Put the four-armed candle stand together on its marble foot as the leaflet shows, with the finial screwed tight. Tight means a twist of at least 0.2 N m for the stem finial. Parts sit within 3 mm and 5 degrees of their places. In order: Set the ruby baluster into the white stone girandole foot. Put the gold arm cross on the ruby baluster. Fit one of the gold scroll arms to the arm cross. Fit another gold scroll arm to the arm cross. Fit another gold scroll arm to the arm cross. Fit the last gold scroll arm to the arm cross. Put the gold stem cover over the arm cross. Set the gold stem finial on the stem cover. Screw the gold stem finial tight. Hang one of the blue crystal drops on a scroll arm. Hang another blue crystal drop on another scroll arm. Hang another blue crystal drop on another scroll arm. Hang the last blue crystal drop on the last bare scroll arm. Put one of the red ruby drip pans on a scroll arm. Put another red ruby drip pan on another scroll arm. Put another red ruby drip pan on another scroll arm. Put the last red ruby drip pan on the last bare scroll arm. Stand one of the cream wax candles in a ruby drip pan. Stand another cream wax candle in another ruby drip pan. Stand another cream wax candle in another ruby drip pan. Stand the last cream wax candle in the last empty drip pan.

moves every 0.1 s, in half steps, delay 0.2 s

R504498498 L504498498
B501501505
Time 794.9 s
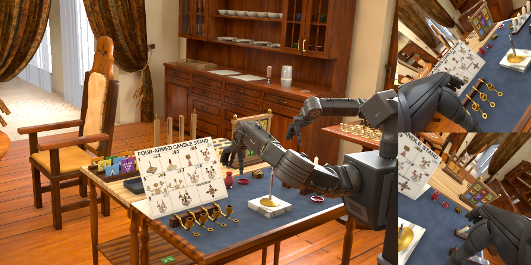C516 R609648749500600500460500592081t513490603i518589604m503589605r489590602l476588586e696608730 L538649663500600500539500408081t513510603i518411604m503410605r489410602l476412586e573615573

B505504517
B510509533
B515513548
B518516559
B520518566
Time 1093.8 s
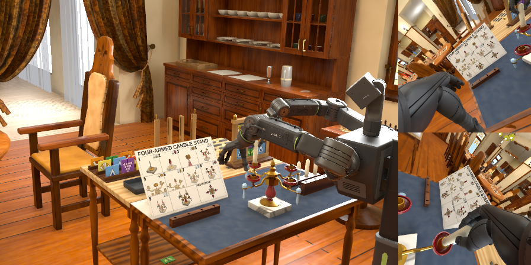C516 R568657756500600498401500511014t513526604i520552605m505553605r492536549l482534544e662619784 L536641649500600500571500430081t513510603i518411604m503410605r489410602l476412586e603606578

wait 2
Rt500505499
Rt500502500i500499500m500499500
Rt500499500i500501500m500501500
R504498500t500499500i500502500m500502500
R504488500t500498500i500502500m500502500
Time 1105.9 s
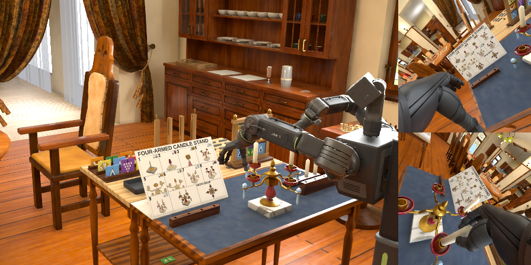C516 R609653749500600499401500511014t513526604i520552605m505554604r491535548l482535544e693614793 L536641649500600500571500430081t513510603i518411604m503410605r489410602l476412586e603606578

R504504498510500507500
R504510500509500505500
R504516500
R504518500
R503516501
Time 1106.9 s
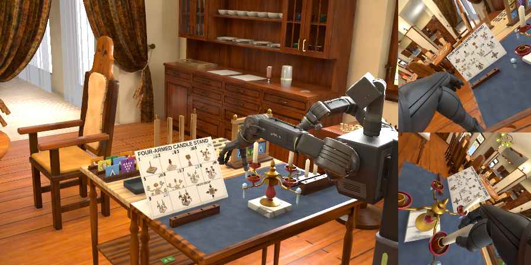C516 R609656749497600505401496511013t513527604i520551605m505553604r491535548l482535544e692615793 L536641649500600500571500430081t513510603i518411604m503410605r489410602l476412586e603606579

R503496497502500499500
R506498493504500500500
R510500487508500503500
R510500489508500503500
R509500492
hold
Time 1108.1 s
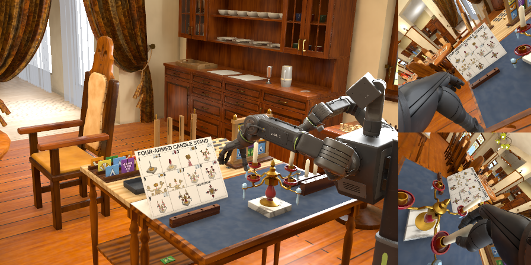C516 R610656747496599509401495511013t513526604i520551605m505554604r491535548l482535544e691613793 L536641649500600500571500430081t513510603i518411604m503410605r489410602l476412586e603606579

R505506498497502497500e502484495
R503506501494500496500m500498500e505488496
R501508506493500494500m500497499
R497508508491500495500t501507498
R497508508
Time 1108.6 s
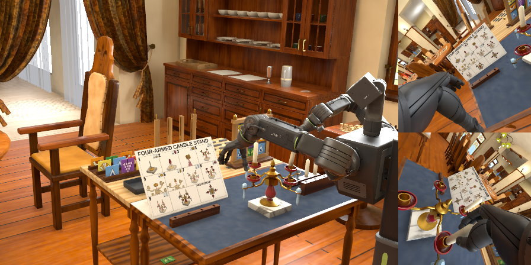C516 R610656746497600508401497511013t511526604i520551605m505554605r491535548l482535544e691610792 L536641649500600500571500430081t513510603i518411604m503410605r489410602l476412586e603606579

Rm500497500
hold
R504504500499500498500
R504504500
hold
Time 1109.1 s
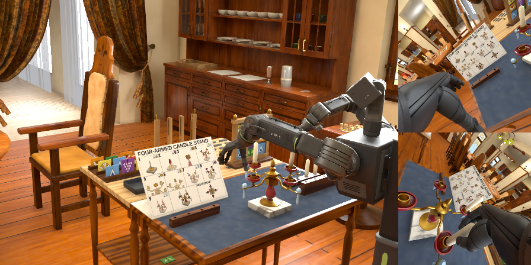C516 R610657747499600505401499512013t512526604i520551604m505554605r491535548l482535544e692610792 L536641649500600500571500430081t513510603i518411604m503410605r489410602l476412586e603606579

hold
R502492504
R502482504497500497500
R501474506487500495500
R500474509480500494500
R500484509480500494500
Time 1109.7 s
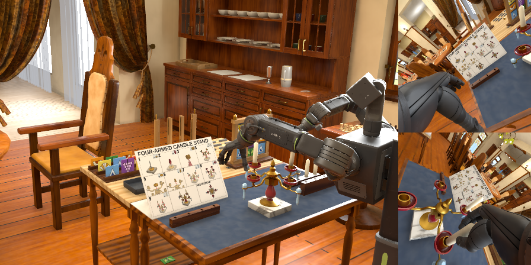C516 R610656747501600504401500512013t512527604i520551605m505554605r491535548l482535544e692610792 L536641649500600500571500430081t513510603i518411604m503410605r489410602l476412586e603606579

R501496508482500495500
R502506505488500499500t501507499m500495498
R503510503
R503508501
hold
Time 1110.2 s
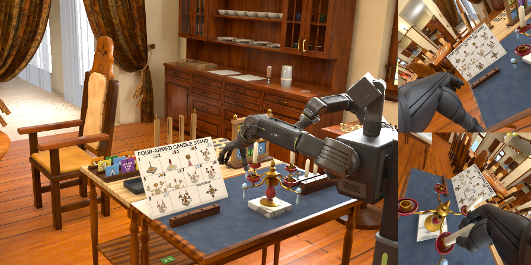C516 R609654748505600492401506511013t512527604i520551605m505554605r491535548l482535544e693612792 L536641649500600500571500430081t513510603i518411604m503410605r489410602l476412586e603606579

hold
hold
R505502502
R506504504
hold
hold
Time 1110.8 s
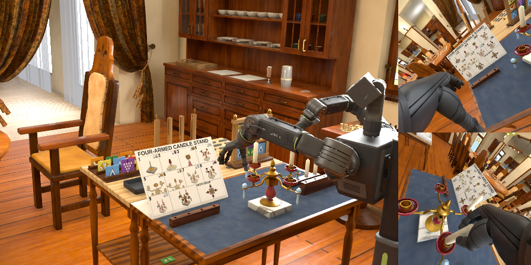C516 R609655749504599491401505511013t512526605i520551605m505554605r491535548l482535544e694613793 L536641649500600500571500430081t513510603i518411604m503410605r489410602l476412586e603606578

hold
hold
R501502502
hold
R501506502
R503508501
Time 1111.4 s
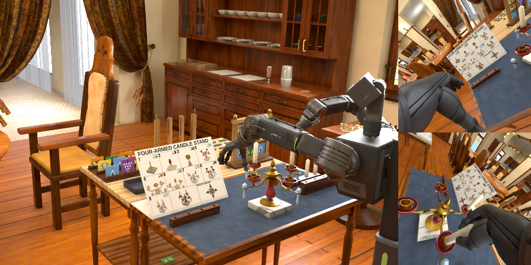C516 R610656749504599491401505511013t512526605i520551605m505554605r491535548l482535544e694614793 L536641649500600500571500430081t513510603i518411604m503410605r489410602l476412586e603606579

R503510501
R503510501i500499500
hold
hold
hold
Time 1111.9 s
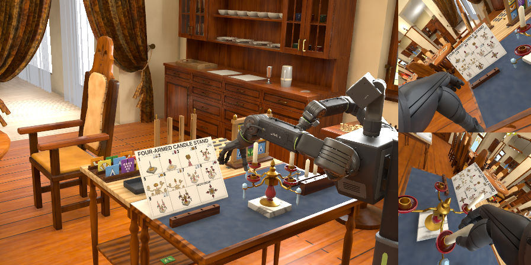C516 R609658750504600491401505511014t512527605i520551605m505554605r491535548l482535544e694614793 L536641649500600500571500430081t513510603i518411604m503410605r489410602l476412586e603606579

Rt500504499m500496499l500500501
Rr500500501
hold
hold
hold
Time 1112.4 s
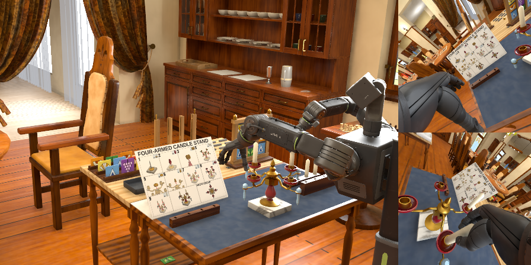C516 R609658750504599491401505511014t512526605i520552605m505554606r492535549l482535544e694615793 L536641649500600500571500430081t513510603i518411604m503410605r489410602l476412586e603606578

R503508497
R502516495
R502524495
R500526496
R501520497
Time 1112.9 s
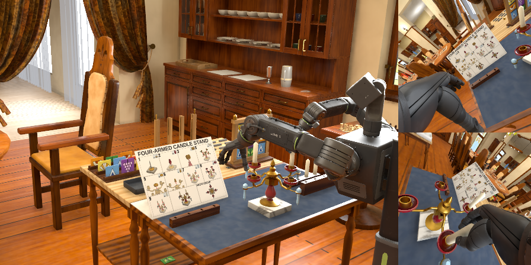C516 R609660749504599491401505511014t512526605i520552605m505554606r492535549l482535545e694615793 L536641649500600500571500430081t513510603i518411604m503410605r489410602l476412586e603606579

hold
hold
Rt500506498m500496498r500500501l501499501
Rt500507498
Rt500508498r500500499l501500500
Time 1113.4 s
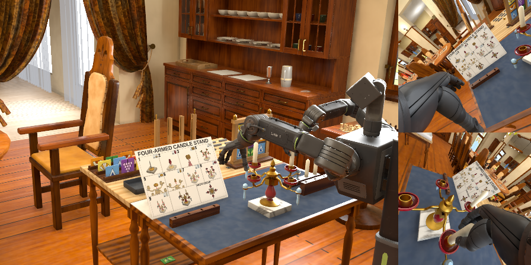C516 R609662749504600491401505511014t512526605i520551605m505554605r492535549l482535545e693617794 L536641649500600500571500430081t513510603i518411604m503410605r489410602l476412586e603606579

Rl500501499
Rt500507498
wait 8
Rt500505499m500497499
Rt500501500i500499500m500499500
Rt500499500i500501500m500501500
R504500500t500499500i500502500m500502500
R504492500t500498500i500503500m500503500e501490497
R504482498t500498500i500503500m500503500
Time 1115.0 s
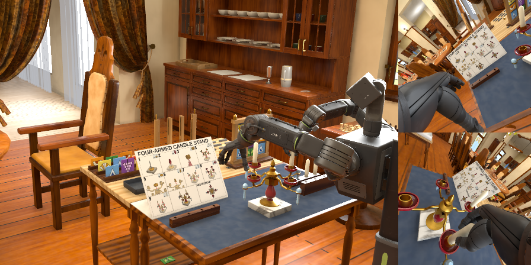C516 R609663749504600491401505511015t512525605i520551605m505554605r492535549l482535544e693617794 L536641649500600500571500430081t513510603i518411604m503410605r489410602l476412586e603606579

R504470498t500493500i500508500m500507500r500500502l500500501
R504458498t500493500i500508500r500499504l500500502
R502444499r500500503l500498504
R505436502i500503500r500500503
R511436515500496500500r500500502l500500502
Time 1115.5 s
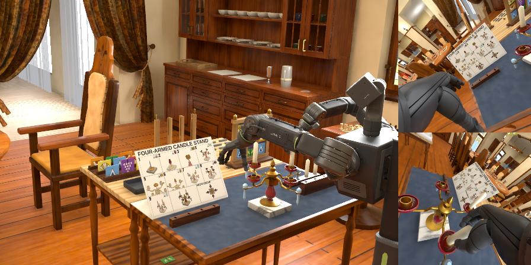C516 R609659748504600491401505511028t512519605i520559605m505561605r492535550l482535545e693614793 L536641649500600500571500430081t513510603i518411604m503410605r489410602l476412586e603606578

R521442532500492500500l500500501
R537460565503488501500r500500502l500500501
R552482593503484501500e585528509
R563504614503480503500r500500501e600544509
R569520623503478503500r500499501l501500501
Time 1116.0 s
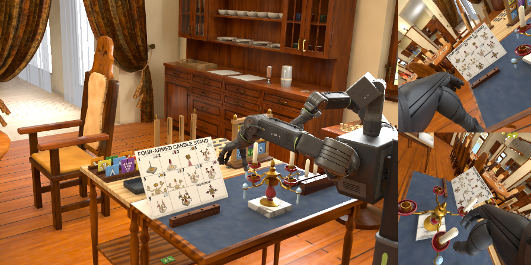C516 R611647753504600492400505508033t512517605i520562605m505563605r492535554l482533549e698612793 L536641649501600500571500430081t513510603i518411604m503410605r489410602l476412586e603606578

R571532626503478503500
R568540625505478502500
R566548624505478502500
R563556623505476502500
R561564619505476502500
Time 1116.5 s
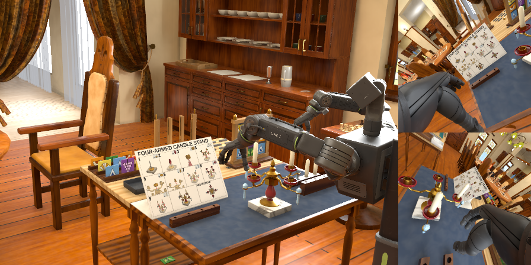C516 R624651777503600494400503493033t512517605i520562605m505563605r492534556l482533550e718622794 L536641649500600500571500430081t513510603i518411604m503410605r489410602l476412586e603606578

R562570617505476502500
R560578611505478502500
R558586603503478503500e521524493
R554596594503478503500
R550604585503478503500
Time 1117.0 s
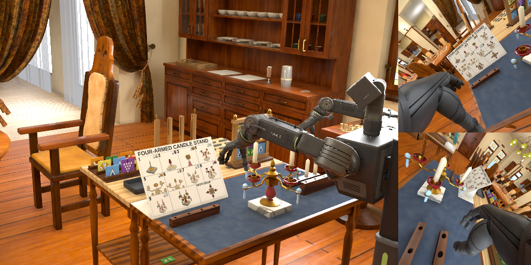C516 R636664802502600497403502477033t512517605i520562605m505563605r492534556l482533550e728631792 L536641649500600500571500430081t513510603i518411604m503410605r489410602l476412586e603606578

R540602566505480502500
R529594546505484502500
R517564523
R508534509503494501500
hold
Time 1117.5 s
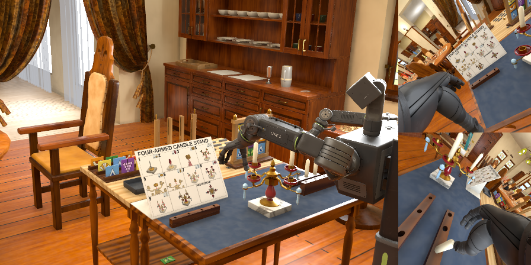C516 R645684818501600499407500463033t512517605i520562605m505563605r492534556l482533550e729637792 L536641649500600500571500430081t513510603i518411604m503410605r489410602l476412586e603606578

hold
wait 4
R499498498
hold
hold
hold
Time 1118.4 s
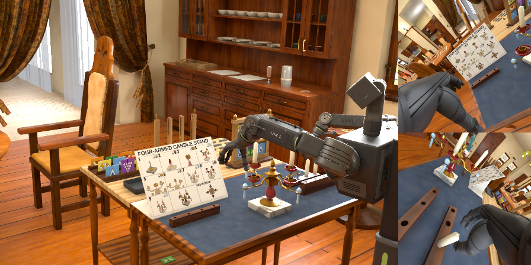C516 R646688820500600500408500460033t512517605i520562605m505563605r492534556l482533550e728638792 L536641649500600500571500430081t513510603i518411604m503410605r489410602l476412586e603606578

R501516497
R499532498
R500548500
R500552500
R500548500
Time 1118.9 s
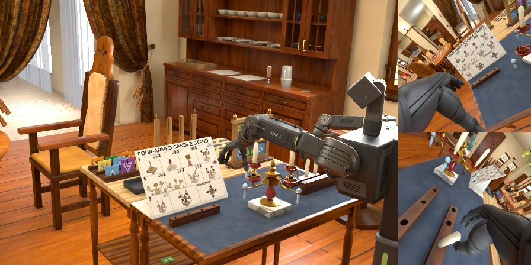C516 R646691819500600500408500460033t512517605i520562605m505563605r492534556l482533550e728639792 L536641649500600500571500430081t513510603i518411604m503410605r489410602l476412586e603606578

R500540500
R502526499
hold
hold
hold
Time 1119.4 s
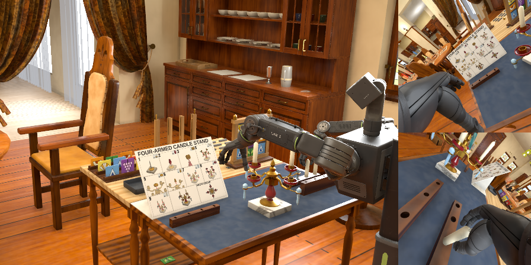C516 R645700820500600500408500460033t512517605i520562605m505563605r492534556l482533550e727642792 L536641649500600500571500430081t513510603i518411604m503410605r489410602l476412586e603606578

hold
Rt501506500i500495500m500495500
R499498498t501512500i500490500m500490500
Rt500512500i500489500m500489500
Rt500503500i500496500m500497500
Rt500505498i499498499m500498499r500500499l500500499
Rt501507497r500500497l500500498
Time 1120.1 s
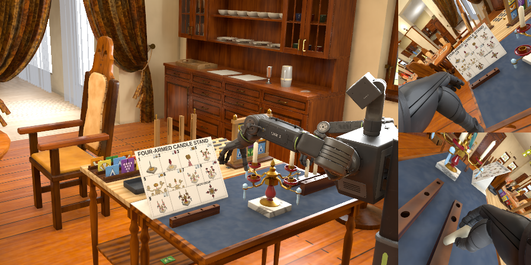C516 R645700820500600500408500460016t513526605i520554605m505554605r492534556l482533550e727642792 L536641649500600500571500430081t513510603i518411604m503410605r489410602l476412586e603606578

Rt501508498i499497499m500497499
Rl501500498
R501492497t500506499i500496499m500496499r500500498l501500498
R501484497r500500498
R501474497r500500498l500500498
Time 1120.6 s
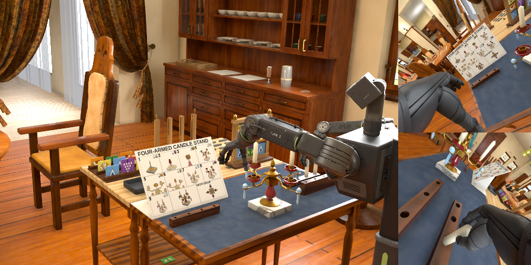C516 R645700820500600500408500460014t513527604i520554605m505554605r492534553l482533548e726642792 L536641649500600500571500430081t513510603i518411604m503410605r489410602l476412586e603606578

R501466497
R499456498m500497499r500500498l500500498e501480502
R501448497
R510440487500496500500
R520434471500494500500
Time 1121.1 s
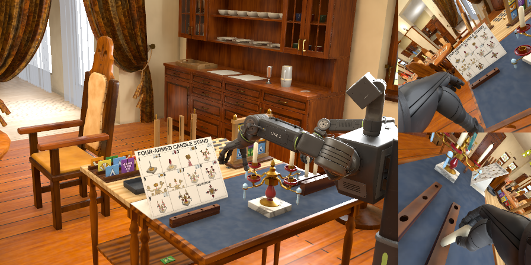C516 R645694819500600500408500460014t513527604i520553605m505554605r492533550l482533545e727639792 L536641649500600500571500430081t513510603i518411604m503410605r489410602l476412586e603606578

R528430440500490500500r500501499l500501500
R528432409500486500500
R522436386500484500500
R512442373500484500500
R499446369498484501500r499501499l500501499
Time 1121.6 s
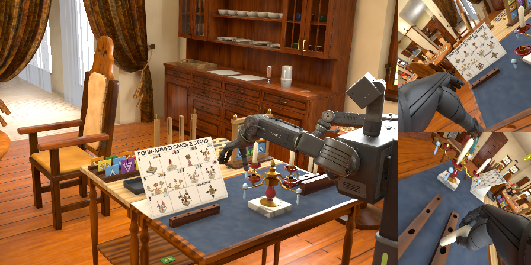C516 R648682812500600500410500456014t513527604i520553605m505554605r492534549l482534544e734636790 L536641649500600500571500430081t513510603i518411604m503410605r489410602l476412586e603606578

R488448368497484499500
R478452370497484499500
R472454368497484499500
R466456368498484501500e462480517
R464456367498484501500e451474522
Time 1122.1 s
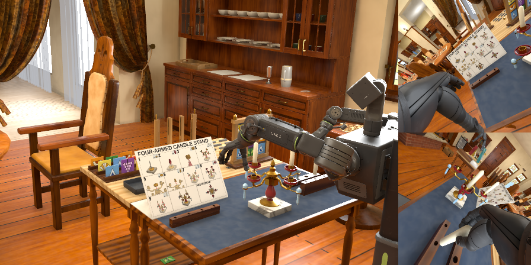C516 R648671786500600501415501447014t513527604i520553605m505554605r491535548l482535543e738634787 L536641649500600500571500430081t513510603i518411604m503410605r489410602l476412586e603606579

R460458369498484501500
R457458373498484501500
R453460372498484501500
R448462372498484501500
R444462372498484501500e376450517
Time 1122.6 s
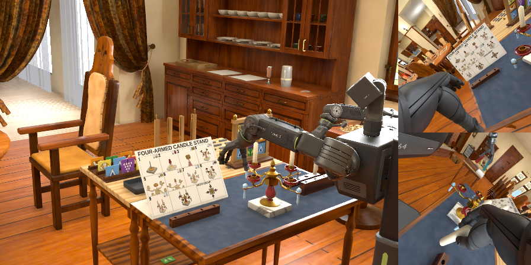C516 R640663760500600501422501438014t513527604i520553605m505554605r491535548l482535543e728630792 L536641649500600500571500430081t513510603i518411604m503410605r489410602l476412586e603606579

R440462373498484501500e368444508
R434464376498484501500e359442497
R430466380498484501500e356446487
R422468383498484501500e353448473
R417468390496484502500
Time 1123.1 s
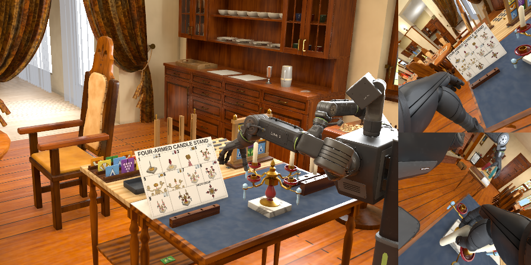C516 R628655735501600501429501430014t513527604i520553605m505554605r491535548l482535543e703620795 L536641649500600500571500430081t513510603i518411604m503410605r489410602l476412586e603606579

R409474398497484503500
R406480410499486503500
R416494434499488503500
R432506460499490503500
R457508482e459506481
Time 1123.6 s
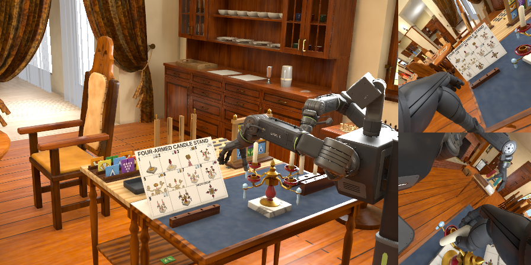C516 R611649714501600501437501422014t513527604i520553605m505554605r491535548l482535543e674611787 L536641649500600500571500430081t513510603i518411604m503410605r489410602l476412586e603606579

hold
hold
R501500497t501507498
hold
hold
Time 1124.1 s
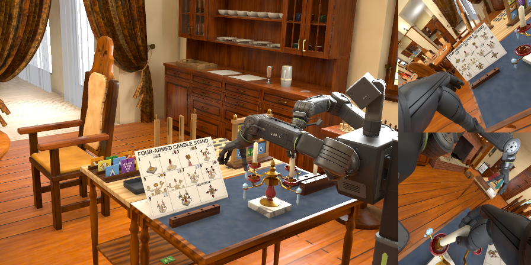C516 R601650709500600500441500420014t513527604i520553605m505554605r491535548l482535543e665612783 L536641649500600500571500430081t513510603i518411604m503410605r489410602l476412586e603606579

hold
hold
R505498502
hold
hold
hold
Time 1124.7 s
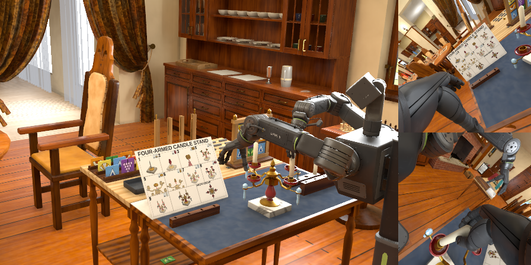C516 R601650709500600500441500420014t513527604i520553605m505554605r491535548l482535543e665612783 L536641649500600500571500430081t513510603i518411604m503410605r489410602l476412586e603606578

hold
R502506499
R502510499
R501514497
R503514497
R503514497
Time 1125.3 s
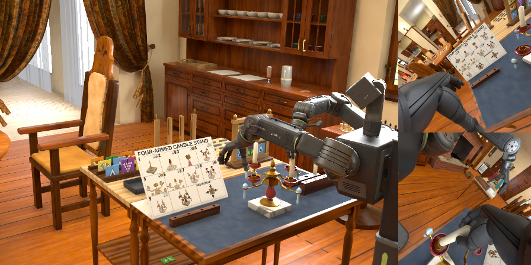C516 R601652709500600500441500420014t513527604i520553605m505554605r491535548l482535543e665612783 L536641649500600500571500430081t513510603i518411604m503410605r489410602l476412586e603606578

R504512498
hold
R503504501
hold
hold
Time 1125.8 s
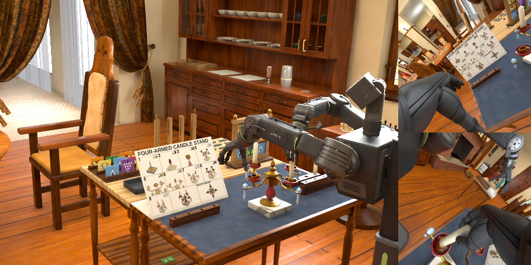C516 R601654709500600500441500420014t513527604i520553605m505554605r491535548l482535543e664613783 L536641649500600500571500430081t513510603i518411604m503410605r489410602l476412586e603606578

hold
hold
hold
hold
R504508500
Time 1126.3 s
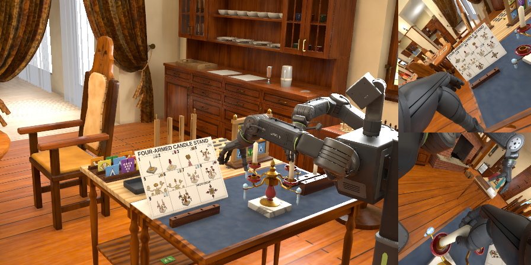C516 R601654709500600500441500420014t513527604i520553605m505554605r491535548l482535543e664613783 L536641649500600500571500430081t513510603i518411604m503410605r489410602l476412586e603606578

R506516499
R506524499
R505524502
R504518500
hold
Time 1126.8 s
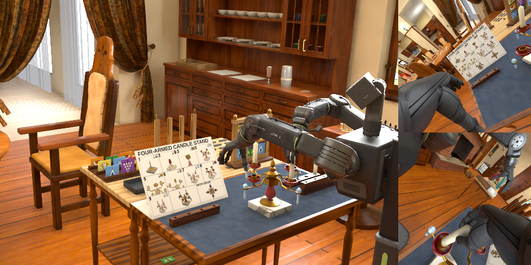C516 R601657709500600500441500420014t513527604i520553605m505554605r491535548l482535543e664614784 L536641649500600500571500430081t513510603i518411604m503410605r489410602l476412586e603606578

hold
hold
hold
hold
hold
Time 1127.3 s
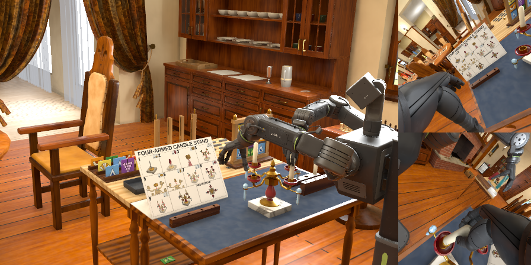C516 R602659709500600500441500420014t513527604i520553605m505554605r491535548l482535543e664616784 L536641649500600500571500430081t513510603i518411604m503410605r489410602l476412586e603606578

Rt500504499i500498500m500498499
Rt500501500i500499500m500499500
Rt500499500i500501500m500501500
R503498501t500498500i500502500m500502500
R503488501t500498500i500503500m500503500
R504474498t500497500i500503500m500503500
R504456500t500492500i500507500m500507500r500500501l500500501
R505440502r501498503l500500503e508470494
R510432513500504500500t500494500r500499505l500498504
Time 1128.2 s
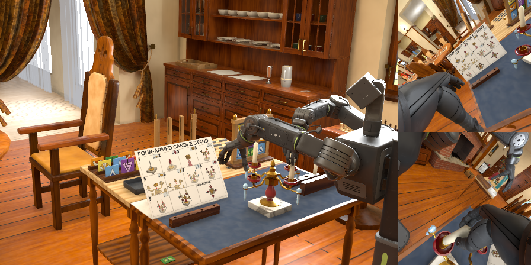C516 R602657709500600500441500420020t513524605i520556605m505557605r491535548l482535543e664615784 L536641649500600500571500430081t513510603i518411604m503410605r489410602l476412586e603606579

R517430528500508500500l500499502
R529442555500514500500r500499503l500500501
R541458583500518500500r500500502l501499502
R551480606500520500500r500500502l501499503
R559496618499520498500e612524545
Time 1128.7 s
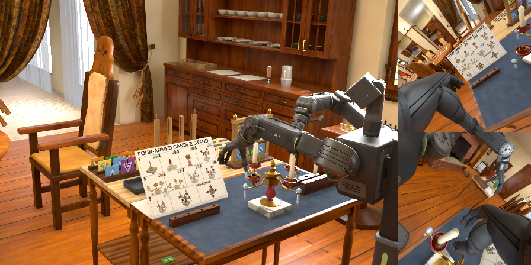C516 R603645713500600500438500422034t513516605i520562605m505563605r491534553l481534547e669610784 L536641649500600500571500430081t513510603i518411604m503410605r489410602l476412586e603606578

R561510624499520498500r500500501e617528538
R561518624499520498500
R563526623502520499500
R565532622502522499500
R565536622502522499500
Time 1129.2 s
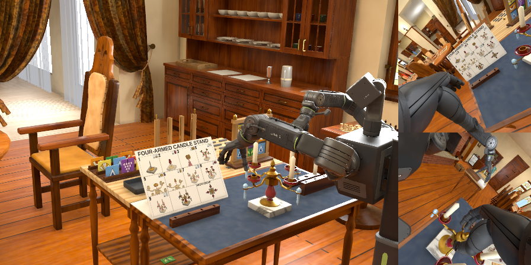C516 R614644736500600499427499431034t513516605i520562605m505563605r492533555l482533550e691614793 L536641649500600500571500430081t513510603i518411604m503410605r489410602l476412586e603606578

R565536622501522497500
R563538619501522497500e600538493
R560542618501522497500e593532488
R559544618502522499500
R559546620502520499500
